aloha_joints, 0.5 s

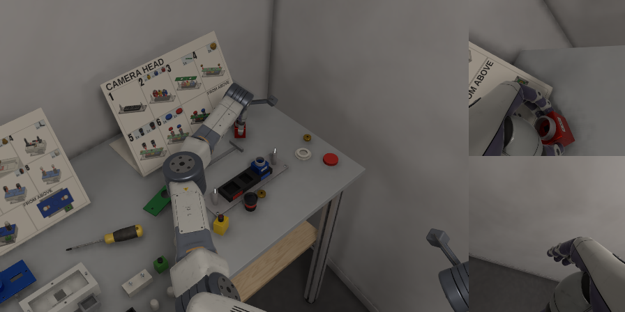R joints 117 13 -83 93 -100 96 -101, 519 42 274, 0 0 -100, 100 0 0, 96, tips 15 -12 123, 21 106 124, 4 106 125, -13 107 122, -28 104 102. L joints 41 87 -37 42 65 -59 36, 353 904 38, 0 0 -100, -25 -97 0, 38, tips 15 -19 125, 24 -71 126, 6 -72 126, -10 -40 66, -21 -39 59. Torso joints 606. Base. Camera -17 -206 1097, 21 67 -72, 95 -30 0
[0.711, 1.511, -0.649, 0.736, 1.136, -1.028, 0.623, 0.40, 0.015, -0.019, 0.125, 0.024, -0.071, 0.126, 0.006, -0.072, 0.126, -0.010, -0.040, 0.066, -0.021, -0.039, 0.059, 2.039, 0.228, -1.443, 1.631, -1.739, 1.667, -1.757, 1.00, 0.015, -0.012, 0.123, 0.021, 0.106, 0.124, 0.004, 0.106, 0.125, -0.013, 0.107, 0.122, -0.028, 0.104, 0.102, 0.606, 0.000, 0.000, 0.000]

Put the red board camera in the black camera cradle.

[0.714, 1.512, -0.647, 0.737, 1.133, -1.033, 0.621, 0.20, 0.018, -0.052, 0.114, 0.022, -0.052, 0.121, 0.005, -0.054, 0.119, -0.010, -0.040, 0.061, -0.020, -0.040, 0.055, 2.039, 0.228, -1.443, 1.631, -1.739, 1.667, -1.757, 1.00, 0.015, -0.012, 0.123, 0.021, 0.106, 0.124, 0.004, 0.106, 0.125, -0.013, 0.107, 0.122, -0.028, 0.104, 0.102, 0.606, 0.000, 0.000, 0.000]
